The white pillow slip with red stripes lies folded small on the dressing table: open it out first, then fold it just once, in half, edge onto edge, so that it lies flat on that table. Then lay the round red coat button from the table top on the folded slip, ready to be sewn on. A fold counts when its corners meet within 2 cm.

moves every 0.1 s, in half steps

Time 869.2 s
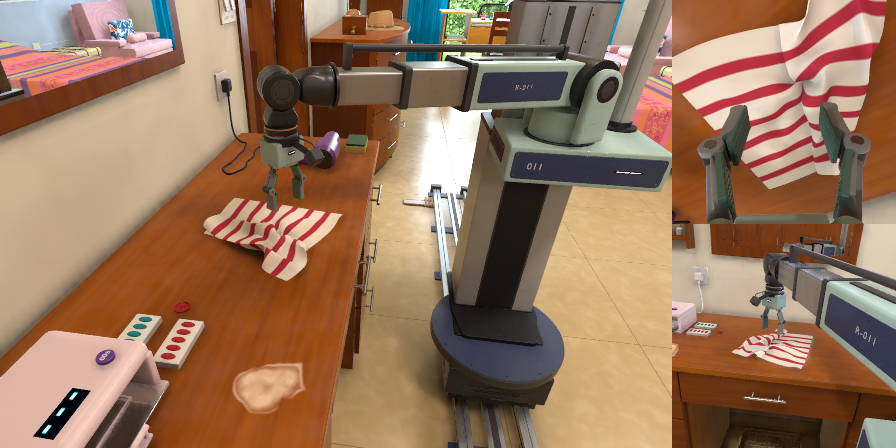C531 R475601444500600500432500426061e499546451

R490488546500552500500
R491490543500550500504
R492488545500550500500
R490490546500550500500
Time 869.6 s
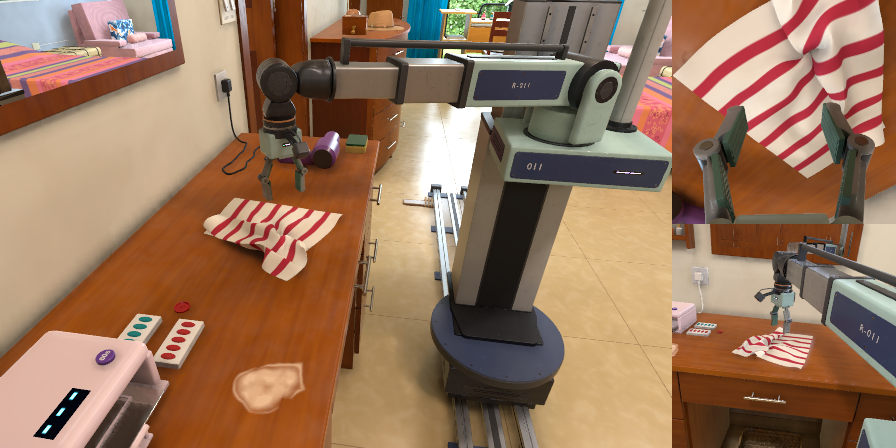C531 R474599451500600499415500448065e498544457

R490488546500552500500
R490490546500552500503
R490490546503552501500
R489490544503552501500
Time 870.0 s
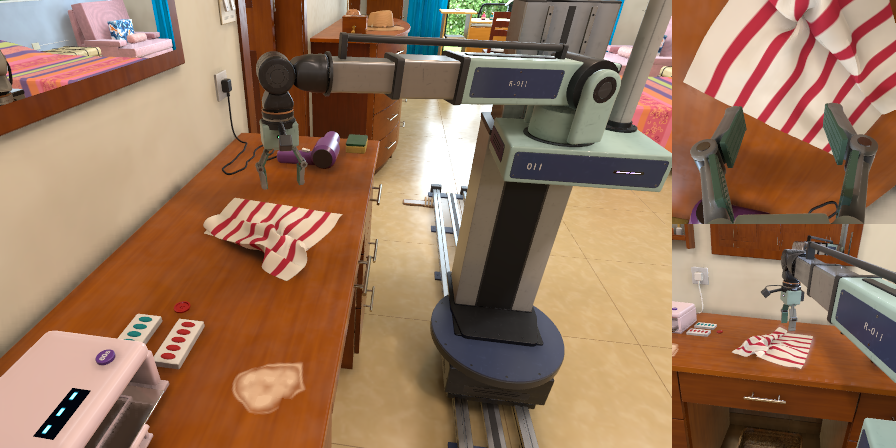C531 R472597458500600500403500474068e496543464

R489488544502552499500
R489488544500552500500
R492490540500546500500
R491490536500542500500
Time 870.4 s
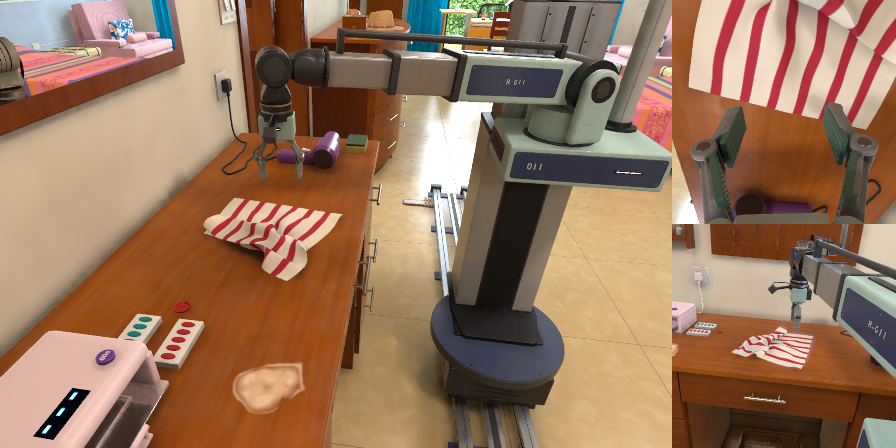C531 R470596465500600500400500501068e495541469

R494492529500532500503
R495494519500524500500
R497498511
hold
